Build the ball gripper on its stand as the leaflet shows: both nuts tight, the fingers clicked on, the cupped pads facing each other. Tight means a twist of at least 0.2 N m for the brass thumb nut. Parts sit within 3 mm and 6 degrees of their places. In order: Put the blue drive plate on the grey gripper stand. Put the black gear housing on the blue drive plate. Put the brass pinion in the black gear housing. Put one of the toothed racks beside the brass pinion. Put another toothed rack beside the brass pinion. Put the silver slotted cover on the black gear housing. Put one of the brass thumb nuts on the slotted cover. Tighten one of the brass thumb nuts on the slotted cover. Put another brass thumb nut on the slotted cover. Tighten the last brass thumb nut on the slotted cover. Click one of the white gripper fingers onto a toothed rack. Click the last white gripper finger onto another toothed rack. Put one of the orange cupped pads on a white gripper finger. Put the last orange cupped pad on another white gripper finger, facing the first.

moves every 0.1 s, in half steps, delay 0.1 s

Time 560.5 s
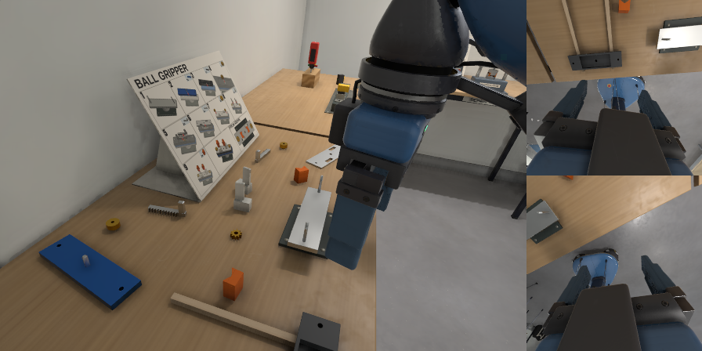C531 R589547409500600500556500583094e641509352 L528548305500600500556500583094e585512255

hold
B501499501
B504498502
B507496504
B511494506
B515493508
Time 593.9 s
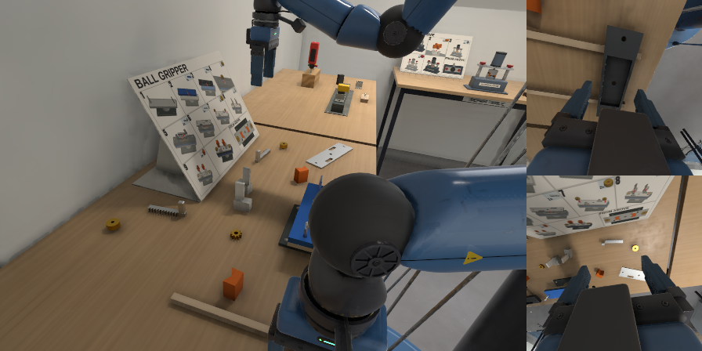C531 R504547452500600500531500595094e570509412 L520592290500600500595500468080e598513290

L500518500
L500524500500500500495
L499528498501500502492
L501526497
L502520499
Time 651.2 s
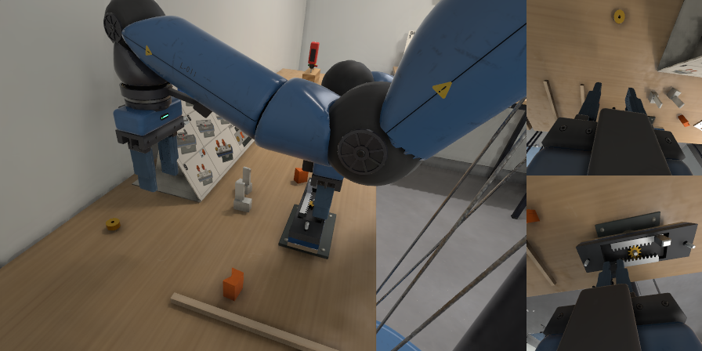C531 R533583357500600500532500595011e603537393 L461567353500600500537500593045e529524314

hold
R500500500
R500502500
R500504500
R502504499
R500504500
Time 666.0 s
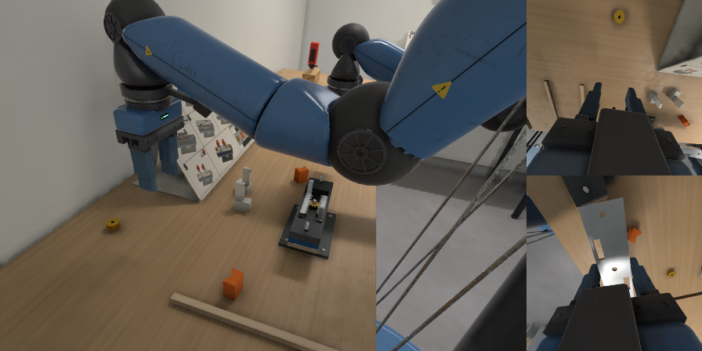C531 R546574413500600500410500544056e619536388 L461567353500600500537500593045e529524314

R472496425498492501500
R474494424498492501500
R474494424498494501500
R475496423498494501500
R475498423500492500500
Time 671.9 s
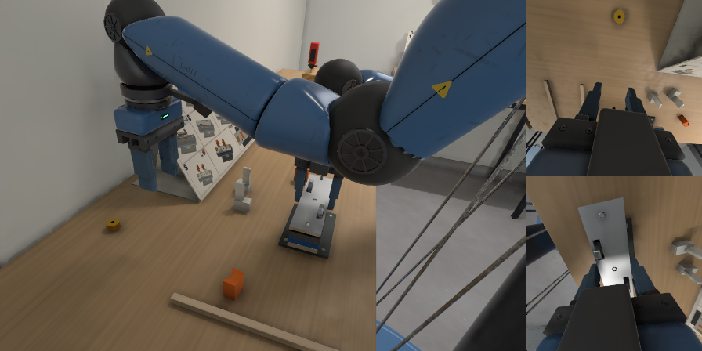C531 R532585368500600499405500532056e607537394 L461567353500600500537500593045e529524314

R500502500
R500502500
R500504500
R500506500
R500498500
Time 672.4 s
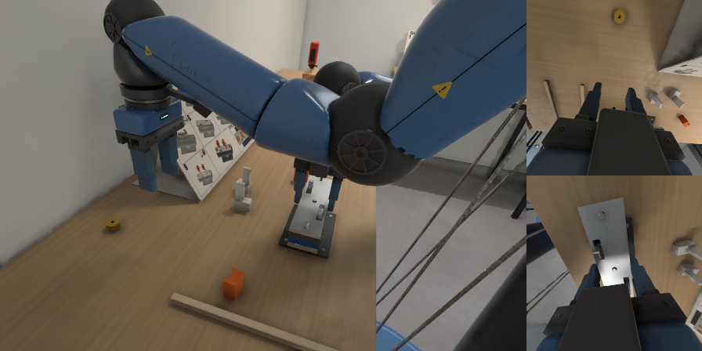C531 R532585368500600500405500532056e606537394 L461567353500600500537500593045e529524314

hold
hold
hold
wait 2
R500500500500500500514
R500500500500500500512
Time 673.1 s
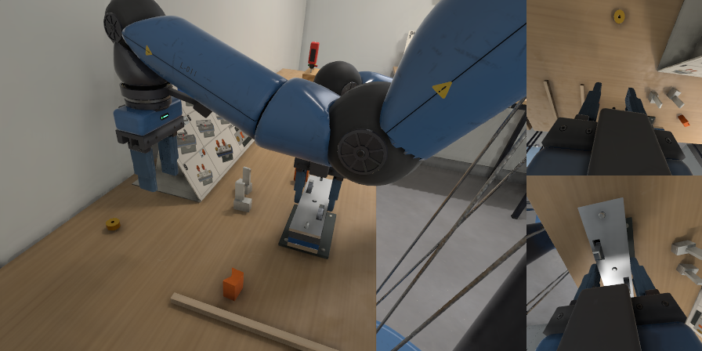C531 R532585368500600500405500532056e606537394 L461567353500600500537500593045e529524314

hold
hold
hold
hold
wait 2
R500492500 L498500501
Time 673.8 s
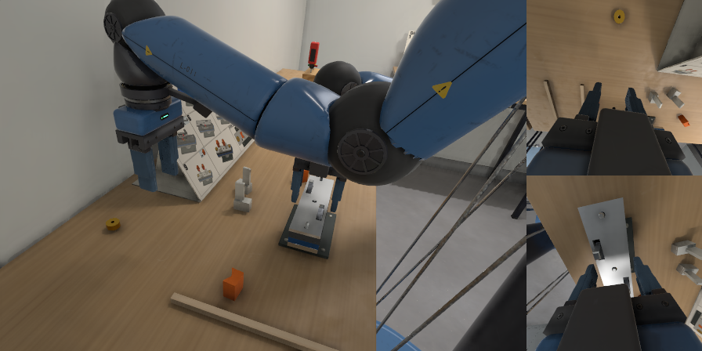C531 R531585368500600500405500532068e606537394 L461567353500600500537500593045e529524314

R500482500 L496498501
R501468502 L492498503
R502458506 L488500503
R499460527499500498500 L483500507
R496466548499500498495 L478500507500498500500
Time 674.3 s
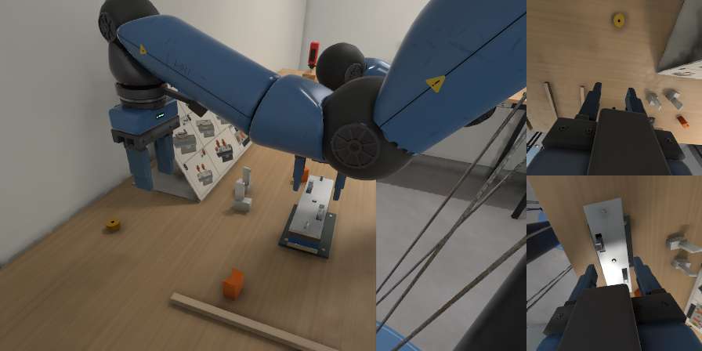C531 R532577370500600499405500532068e606537394 L458567354500600500537500593045e526523315

R495478565 L477500508
R495490580500500500492 L476498507
R496494584 L477498505
R496496584503500501497 L477498505500498500500
R496494584 L477500505
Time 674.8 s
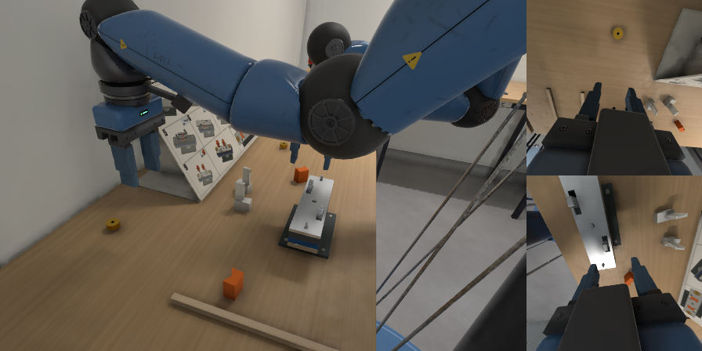C531 R530573391500600498405501532057e607537393 L452567356500600500536500593045e521518318

R496492584502500499497 L476498507
R498490583 L476500507
R499490585503500501497 L476500507
R498492588 L480500506500498500500
R496494582 L480498506
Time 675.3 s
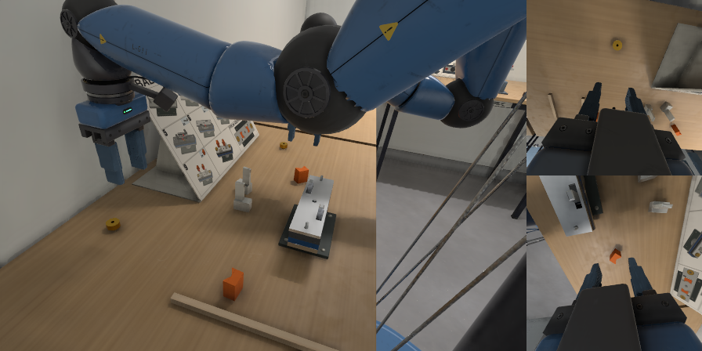C531 R529571415500600499405501532051e602537393 L445568358500600500535500594045e515513320

R497498550 L478500507
R499500517 L478500507
L486498504
hold
L500498500501498502500
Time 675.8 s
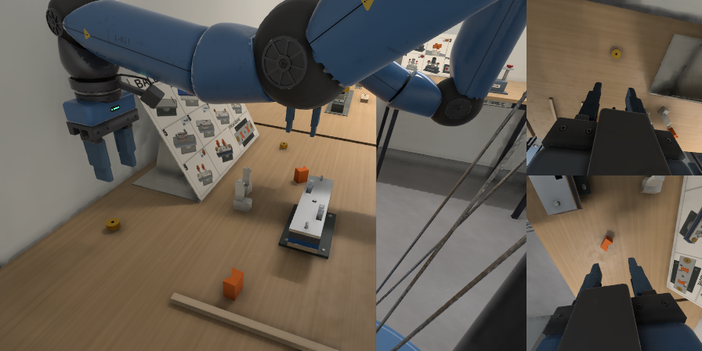C531 R529570421500600499405500532051e600537394 L441568359500600500535500594045e511509322

hold
hold
L500500500
R500506500e502508499 L500508500e500506500
R500520500e502520499 L500520500e500520500
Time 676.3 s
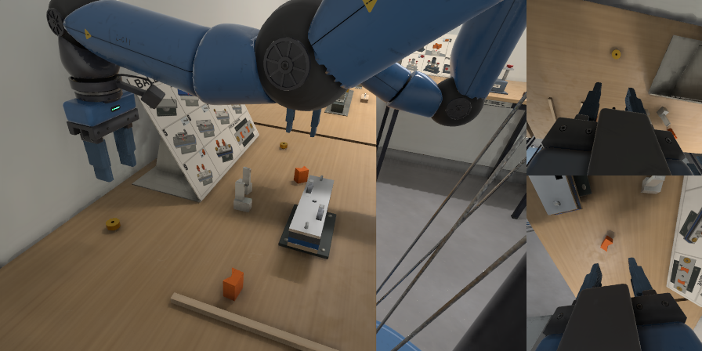C531 R529571421500600500405500532051e600538394 L441568359500600500534500594045e511510321

R500534500e502534499 L500532500e500534500
R500544500e502540499 L500544500e500540500
R500550500e503540498 L500550500e500540500
R500544500e503540498 L500544500e500538500
R500538500e502540499 L500538500e500538500
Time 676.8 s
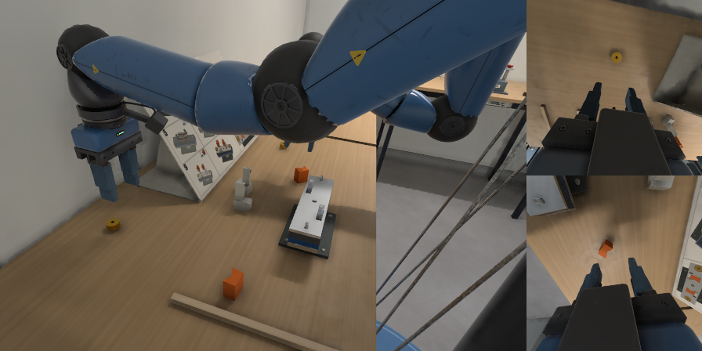C531 R529583421500600500405500532051e600548394 L441580359500600500534500594045e511520321

R500536500e500540500 L500536500e500538500
R500538500e500540500 L502536499e500540500
R500538500e500540500 L502538499e500540500
R500538500e502540499 L500540500e500538500
R500538500e502540499 L500538500e498538501
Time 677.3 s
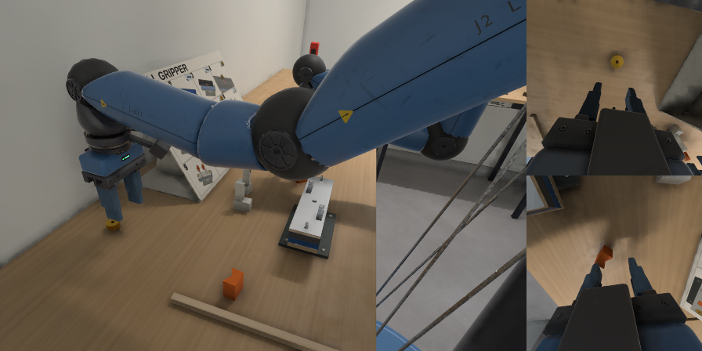C531 R529594421500600500405500532051e600559394 L441591359500600500534500594045e511531321

R500538500e502540499 L500538500e498538501
R500552500e508540497 L498538501e500540500
R500562500e516542494 L498532504e500542500
R496504505e502498499 L494504506
R496504505500500500500e502500499 Le500500500
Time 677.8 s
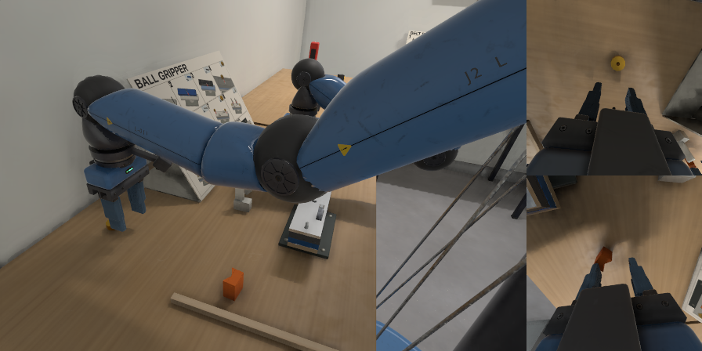C531 R528594422501600499405501532050e597563395 L442596359500600501534500594045e511535321

Re506506498 Le500504500
Re503508498 Le498508501
Re502508499 Le498508501
Re500508500 L500500500e498506501
Re500508500 Le498506501
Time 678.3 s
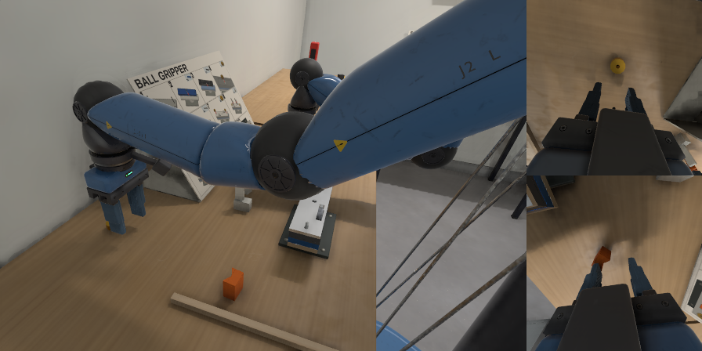C531 R528594422501600499405501532050e597563395 L441597359500600501534500594045e511535321

R499504498e500508500 L498500501
R499494498 L500490500
R500478500500500500503 L500474500
R500466500 L502464499
R500466500 L502466499
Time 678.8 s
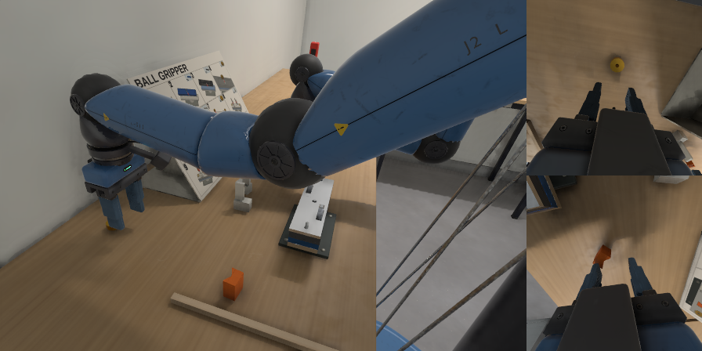C531 R528590422501600499405501532051e598557394 L441592359500600500534500594045e511529321

R500478500e497492502 L500480500e497492499
Re497508502 Le500508500
Re494512502 L500500500e500512500
Re492510503 Le498508501
Re492508503 Le498508501
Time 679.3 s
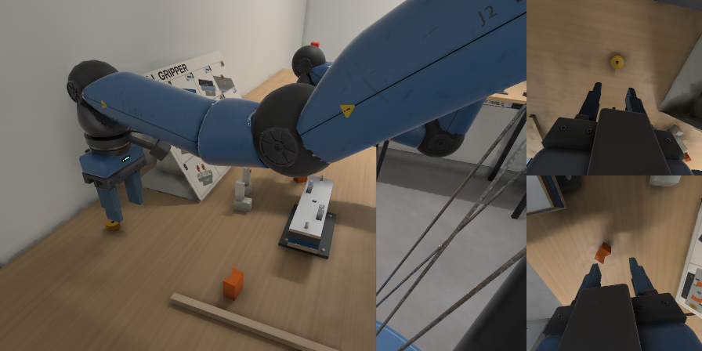C531 R528587422500600500405500532053e598555394 L441589359500600501534500594045e511528321

Re494508502 Le498506501
Re494508502 Le498506501
Re494508502 Le498506501
R500498500e494508502 Le498508501
Re494508502 Le498508501
Re494508502 Le498508501
Re494508502 Le498508501
Re494508502 Le498508501
R499506503500500500500
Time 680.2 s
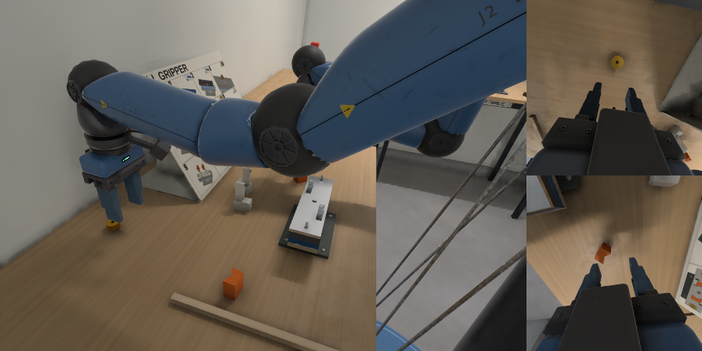C531 R528587422500600500405500532053e598555394 L441589359500600501534500594045e511527321

R500518507 L498500501
R499518517 L494498502
R497508528 L492498503
R496500541500500500497 L492496503
R497500550 L489496502
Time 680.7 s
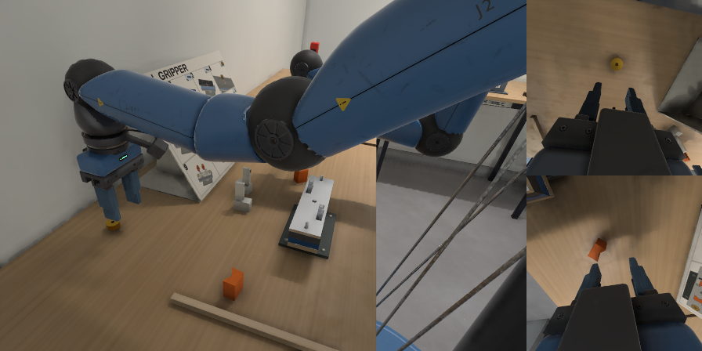C531 R527590428500600499405500532053e596555396 L440589360500600500534500594045e510526322

R497498557 L488496503
R497496560 L486494504
R497498560 L488494503
R494500559500500500497 L488494503
R494500559500500500496 L489494505499498498500
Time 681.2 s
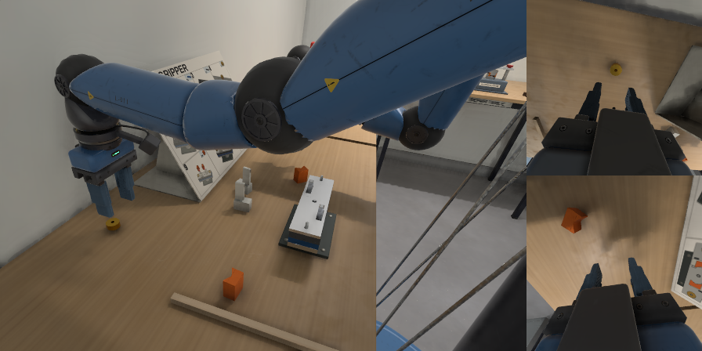C531 R526590445500600499405501532047e589554402 L436588361500600500534500594045e506521324

R494498559 L486494504
R494494559 L486494504
R494488559 L486496504
R497486553 L488496503
R497488543 L489496502
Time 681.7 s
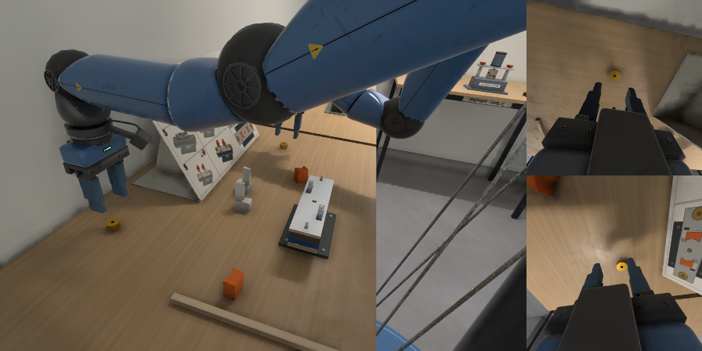C531 R524588461500600499405501532046e582551411 L432586362501600500533500594045e501513326

R499492532 L494496502
R499494520 L496498501
R499496510
hold
hold
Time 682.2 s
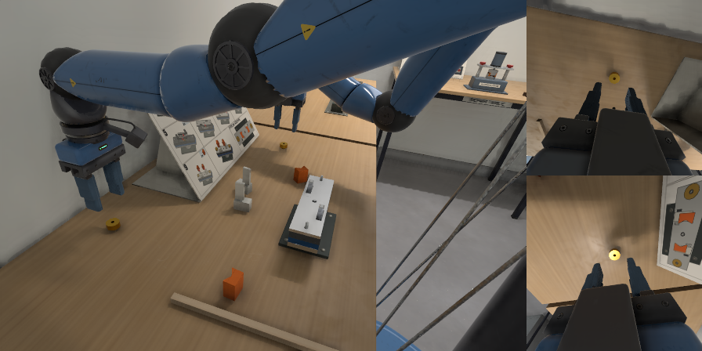C531 R524587466500600499405501532046e580550414 L431586362501600500533500594045e500511326

R500500500
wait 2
L500500500
R500510500e500510500 L500508500e500512500
R500526500e500528500 L500524500e502530499
R500540500e502540499 L500540500e500542500
R500544500e502544499 L500546500e500542500
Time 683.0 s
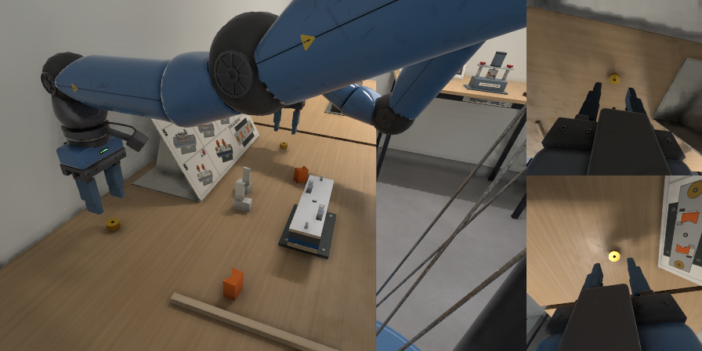C531 R524591466500600499405501532046e580556414 L431590362501600500533500594045e500516326

R500542500e502542499 L500542500e500542500
R502532499e500536500 L500532500e502538499
R502514499e500520500 L500514500e502522499
hold
hold
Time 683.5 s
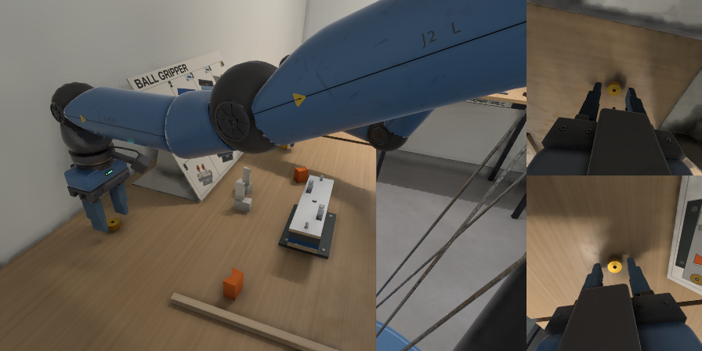C531 R524599466500600499405501532046e580563414 L431598362501600500533500594045e500524326

hold
hold
R500502500 L500502500
R500502500500500500497 L500504500500500500497
R500504500 L500506500
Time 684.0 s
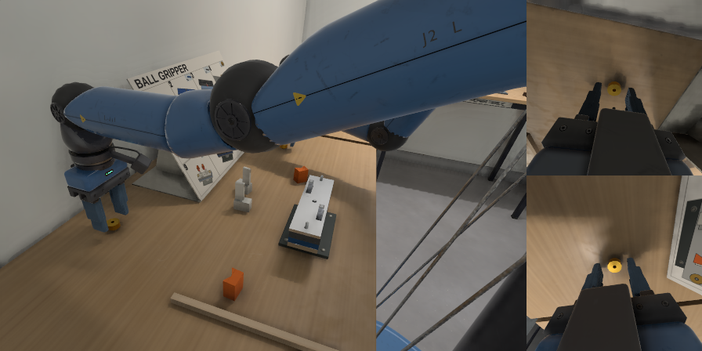C531 R524599466500600499405501532046e580563414 L431599362501600500533500594045e500523326

R502506499 L500508500
R502510499 L500512500
R500510500500500500497 L503514501
R498510501 L501512502
R498508501 L501510502499500503500
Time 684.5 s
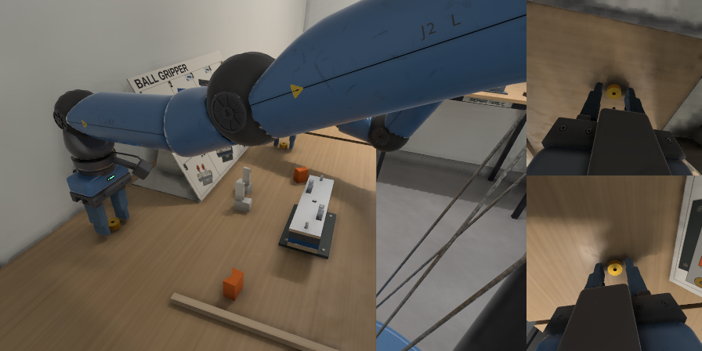C531 R524602466500600499405501532040e580563413 L431602362501600500533500594042e499521327

R500504500 L500506500499500503497
R500502500 L502504499
L500500500500500500497
L500500500
hold
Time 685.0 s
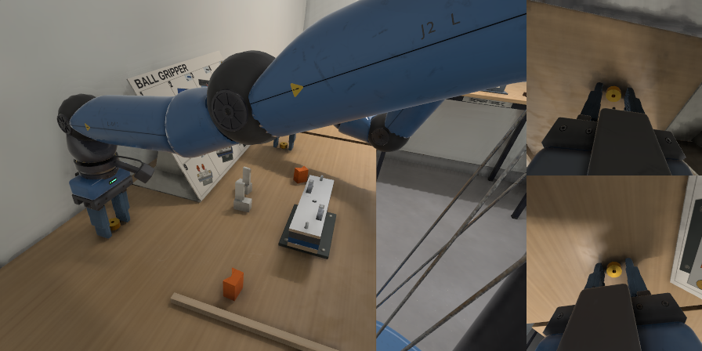C531 R524603466500600499405501532040e580563413 L431603362500600500533500594039e499521327

hold
hold
hold
R502500499501500502494 L500500500500500500494
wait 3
R500498500500500500494 L500498500500500500494
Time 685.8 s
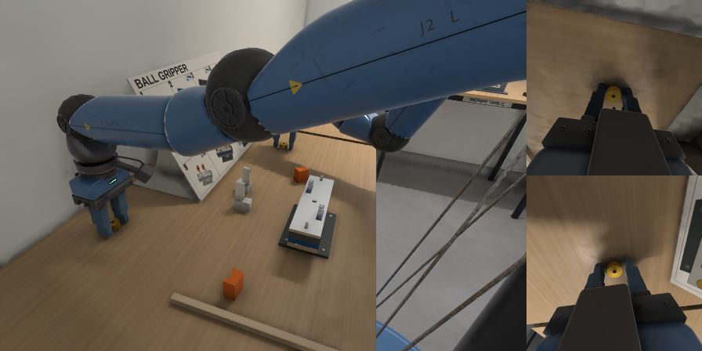C531 R524603466500600499405500532034e581563413 L431603362500600500533501594033e499521327

hold
R500500500500500500494 L500500500500500500494
hold
R500500500500500500494
hold
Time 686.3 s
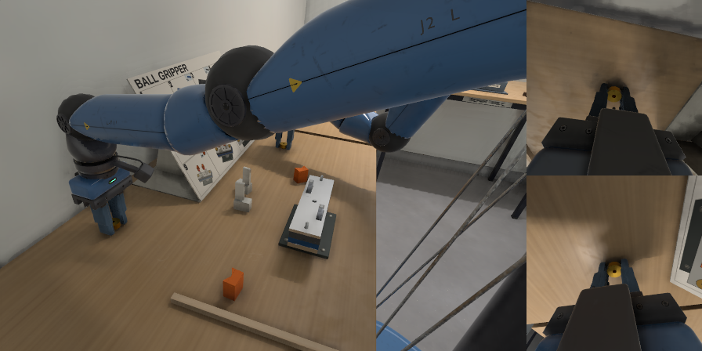C531 R524603466500600499405500532025e581563413 L431603363500600500533500594025e498520328

L502500499500500500494
hold
hold
hold
R500498500 L500498500
R500490500e500490500 L500490500e498484501
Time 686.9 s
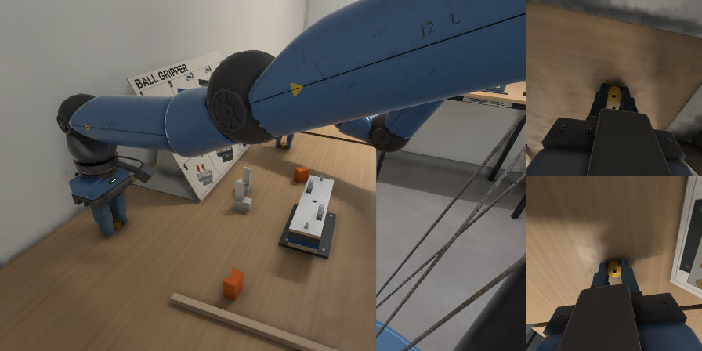C531 R524603466500600499405500532025e581563413 L431603362500600500533500594025e499521327

R500478500e500476500 L500476500e498472501
R500466500e500466500 L500464500e498464501
R502456499e498462501 L502458499e502466499
R502448499e498460501 L502450499e505472497
R500452500e498458501 L502450499e505470497
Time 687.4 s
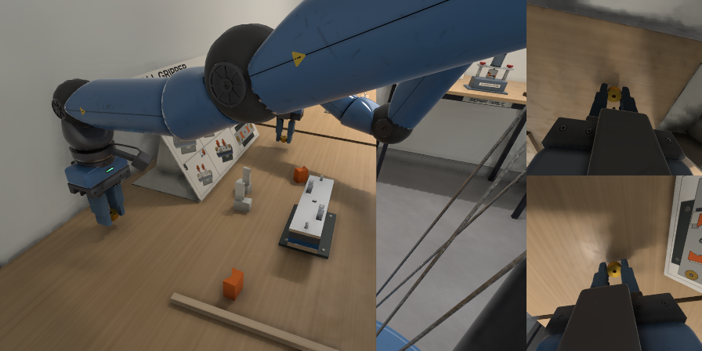C531 R524594466500600499405500532025e581554413 L431595362500600500533501594025e499513327

R500454500e498458501 L500454500e502462499
R500458500e498460501 L502458499e500460500
R500458500e500460500 L502458499e500460500
R500458500e500458500 L502458499e500460500
R502458499e500458500 L500458500e500458500
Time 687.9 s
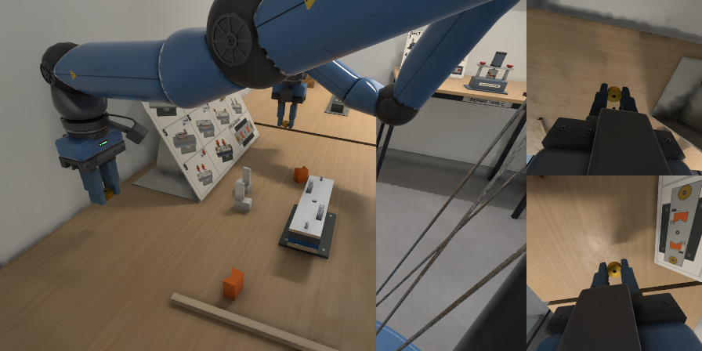C531 R524582466500600499405500532025e580542413 L431582362500600500533501594025e500502327

R502460499e500460500 L500460500e498456501
R500460500e500460500 L500460500e500458500
R500458500e500460500 L500458500e500460500
R500458500e500460500 L502458499e500462500
R502460499e500460500 L502460499e500460500
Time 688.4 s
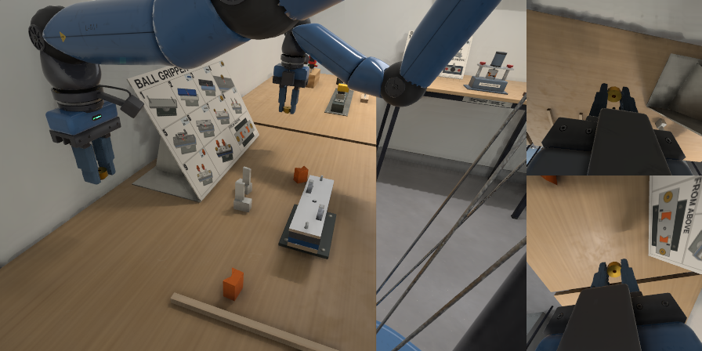C531 R524570466500600499405500532025e580531413 L431571363500600500533500594025e500491327

R502460499e500460500 L502460499e500458500
R500460500e500460500 L500460500e498456501
R500460500e500460500 L500460500e500458500
R500458500e500460500 L500458500e500460500
R500462500e500460500 L500462500e498458501
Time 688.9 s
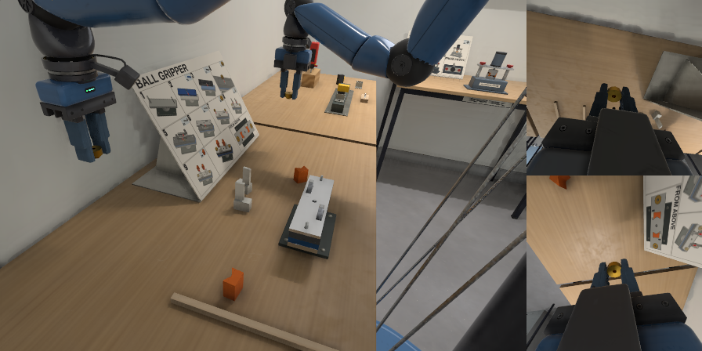C531 R524559466500600499405500532025e581520413 L431560362500600500533500594025e500479327

R500472500e501462497 L502472499e495450503
R502484499e501472497 L502482499e495460503
Le497486502
hold
L498498501
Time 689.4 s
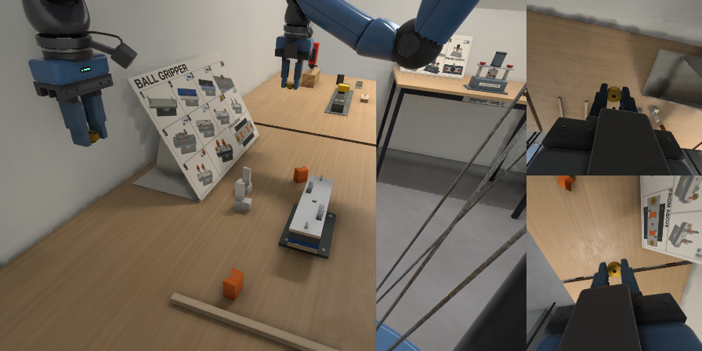C531 R524554466500600499405500532025e581514413 L431555362500600499533501594025e499472327

hold
hold
R502498492
R502500482
R507504467
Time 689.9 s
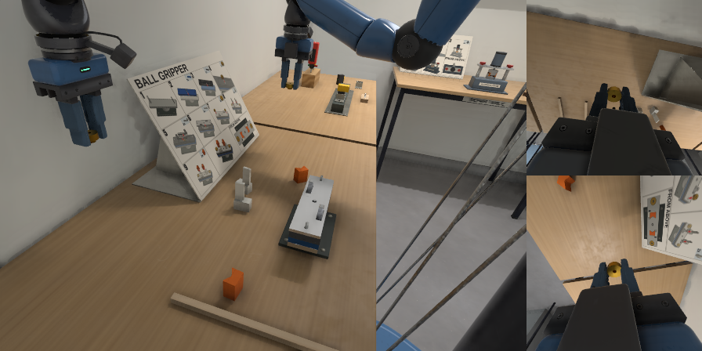C531 R524554465500600499405500532025e582515412 L431555362500600500533501594025e499472327

R508506451
R510508436
R511508423
R512510413
R511510411
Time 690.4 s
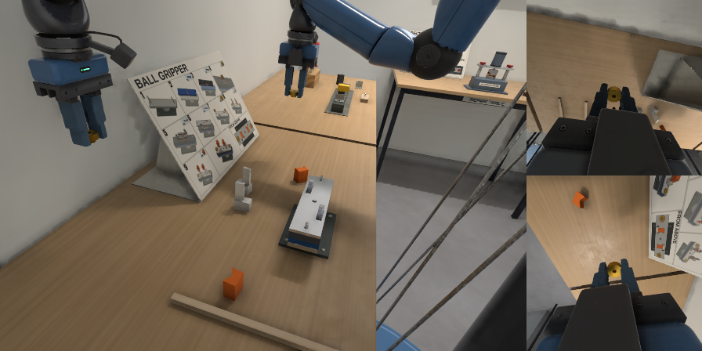C531 R526557448500600500405500532025e591518401 L431555362500600500533501594025e499472327

R513510415
R514512416499500498500
R515514414
R512512413
R511512416
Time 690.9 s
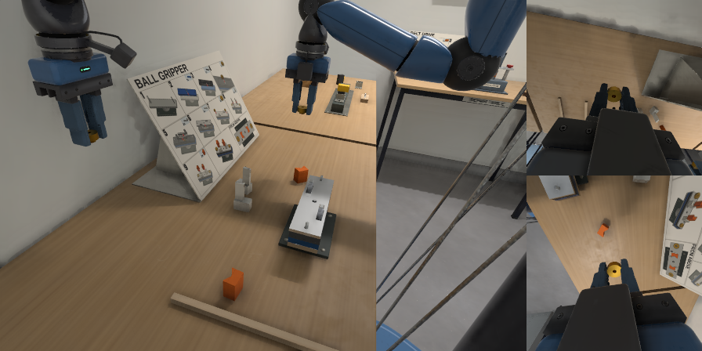C531 R530560424501600500405501532025e603519393 L431555362500600500533501594025e499472327

R511514416
R513512415
R514510416
R516518422
R517530428
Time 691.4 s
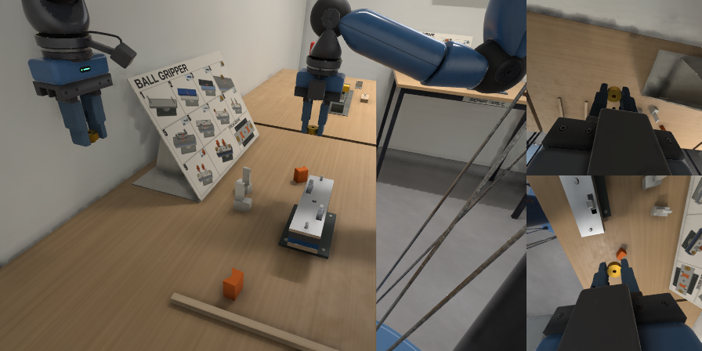C531 R534564401500600500405500532025e613519392 L431555362500600500533500594025e499472327

R518536445
R518536459
R514526474
R509514484
R503506493
